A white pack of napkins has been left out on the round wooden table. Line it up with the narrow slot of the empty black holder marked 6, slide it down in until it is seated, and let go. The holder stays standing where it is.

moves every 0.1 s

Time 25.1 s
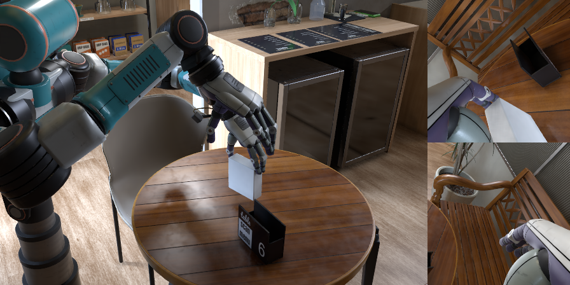C529 R515597421499600501597501475093t515490622i521603619m504605623r487605619l472601598e435581375 L525655499509599511430499571093t514506622i524398620m507399624r492471570l484470560e466623584

L502458481499506500500t502465499r500501496l500500498e516484485
L503458474499506501500t502466499r500501496
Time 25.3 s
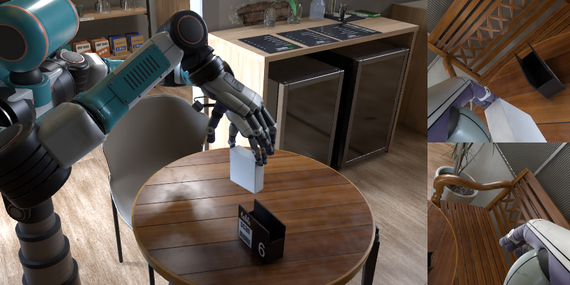C529 R515597421499600501597501475093t515490622i521603619m504605623r487605619l472601598e435581375 L525646494509599509433500574092t514506622i524398620m506400624r492472568l483470559e470620581

L505461467500506501500r500500496l500499499
L506468461500506500500t502467500m500514501r500500496l500499499
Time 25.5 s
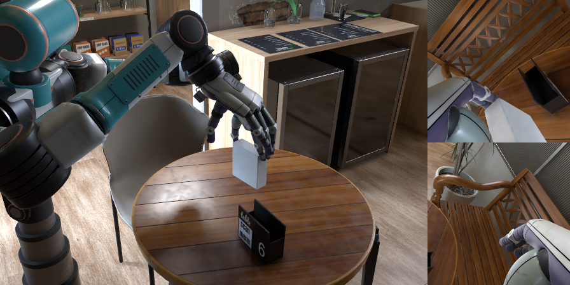C529 R515597421499600501597501475093t515490622i521603619m504605623r487605619l472601598e435581375 L527638486509599509437499577092t514506622i524398620m506399624r492472567l483470558e475617575

L506475457500506500500
L506481454499506500500
